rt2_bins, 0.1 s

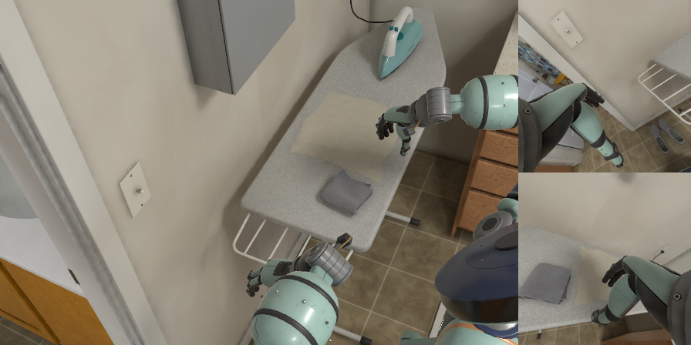R 365 -470 1038, 1 -1 -100, 87 -50 1, 59, tips 15 9 125, 21 84 126, 4 84 125, -12 84 121. L 426 53 1061, 0 0 -100, -100 0 0, 96, tips 15 12 123, 21 -106 124, 4 -106 125, -13 -107 122. Camera 117 577 2097, 36 -57 -74, -89 -45 -8

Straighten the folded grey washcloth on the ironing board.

0 140 134 120 130 130 135 120 128 128 128 128 128 128 128 128 128 128 128 128 128 128 128 128 128 128 0 128 128 128 128 128 128 128 128 128 128 128 128
